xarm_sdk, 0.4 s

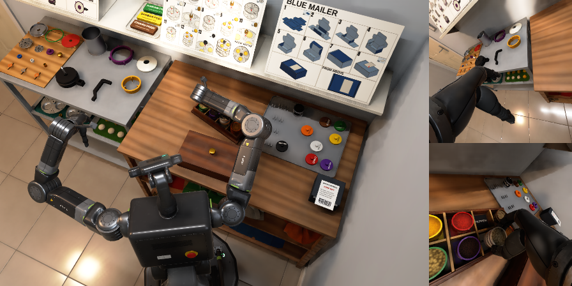R 582 -261 89, 0 0 -100, -3 -100 0, 43, tips 15 17 124, 24 74 126, 6 75 125, -10 43 56, -22 42 51. L 479 329 228, 0 0 -100, -100 0 0, 96, tips 15 12 123, 21 -106 124, 4 -106 125, -13 -107 122, -28 -104 102. Base. Camera -338 -150 1471, 49 -3 -87, -11 -99 -3
right.set_servo_cartesian([581.5, -261.5, 88.7, -179.9, 0.1, -1.9])
right.set_gripper_position(381)
right.move_thumb(15.2, 16.7, 124.1)
right.move_index(23.7, 74.5, 125.7)
right.move_middle(6.3, 75.0, 125.0)
right.move_ring(-10.4, 42.9, 55.9)
right.move_little(-21.9, 41.8, 51.1)
left.set_servo_cartesian([479.3, 328.6, 228.3, 179.9, -0.1, -90.0])
left.set_gripper_position(850)
left.move_thumb(15.0, 12.0, 123.1)
left.move_index(21.1, -105.7, 124.2)
left.move_middle(4.0, -106.2, 125.3)
left.move_ring(-12.6, -106.9, 121.5)
left.move_little(-28.1, -104.4, 102.2)
base.move(0.0, 0.0, 0.0)

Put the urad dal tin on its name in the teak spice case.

right.set_servo_cartesian([582.7, -260.9, 57.5, -179.9, 0.2, -1.9])
right.set_gripper_position(251)
right.move_thumb(16.0, 32.1, 121.4)
right.move_index(22.6, 66.8, 124.0)
right.move_middle(6.3, 67.7, 123.1)
right.move_ring(-10.7, 42.4, 56.4)
right.move_little(-21.3, 41.4, 51.4)
left.set_servo_cartesian([479.4, 328.5, 228.2, 179.9, 0.0, -90.0])
base.move(0.1, 0.0, 0.0)
